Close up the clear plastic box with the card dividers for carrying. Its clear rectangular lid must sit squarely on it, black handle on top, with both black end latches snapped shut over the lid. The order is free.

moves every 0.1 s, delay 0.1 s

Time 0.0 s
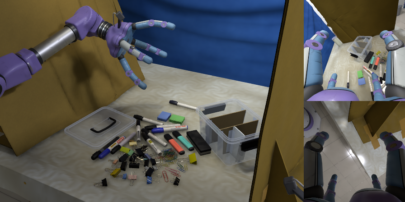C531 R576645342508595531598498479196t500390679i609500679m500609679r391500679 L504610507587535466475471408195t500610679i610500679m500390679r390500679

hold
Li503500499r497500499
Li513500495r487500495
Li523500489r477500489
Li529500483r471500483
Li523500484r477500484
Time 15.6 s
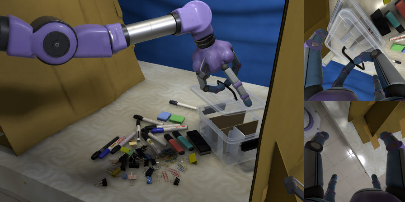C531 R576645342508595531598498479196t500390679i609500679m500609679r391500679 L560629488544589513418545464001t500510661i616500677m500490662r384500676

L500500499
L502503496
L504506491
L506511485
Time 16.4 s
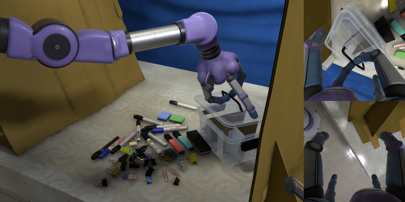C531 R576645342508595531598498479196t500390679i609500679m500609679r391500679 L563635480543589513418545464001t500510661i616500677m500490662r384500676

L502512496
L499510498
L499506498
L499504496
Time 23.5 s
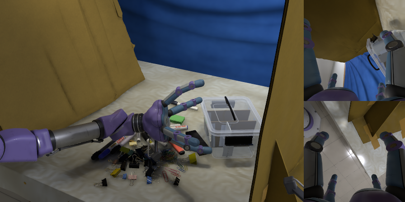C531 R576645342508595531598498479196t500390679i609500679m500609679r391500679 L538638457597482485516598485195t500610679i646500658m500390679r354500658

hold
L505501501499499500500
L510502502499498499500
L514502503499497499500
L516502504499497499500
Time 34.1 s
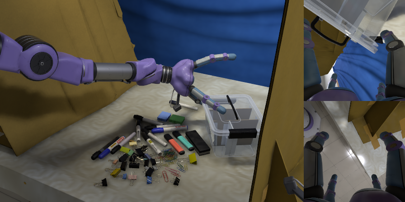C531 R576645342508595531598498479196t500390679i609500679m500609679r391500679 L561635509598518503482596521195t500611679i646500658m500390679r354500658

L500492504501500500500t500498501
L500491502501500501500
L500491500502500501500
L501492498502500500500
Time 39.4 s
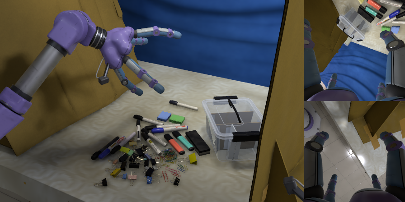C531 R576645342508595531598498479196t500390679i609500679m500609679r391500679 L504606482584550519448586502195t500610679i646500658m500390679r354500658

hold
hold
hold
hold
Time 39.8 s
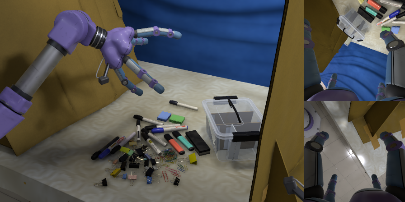C531 R576645342508595531598498479196t500390679i609500679m500609679r391500679 L504606482584550519448586502195t500610679i646500658m500390679r354500658

hold
hold
hold
hold
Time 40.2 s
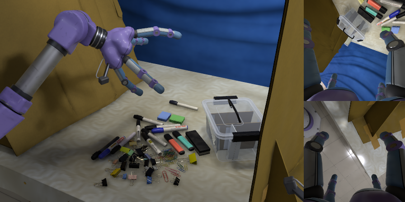C531 R576645342508595531598498479196t500390679i609500679m500609679r391500679 L504606482584550519448586502195t500610679i646500658m500390679r354500658

done
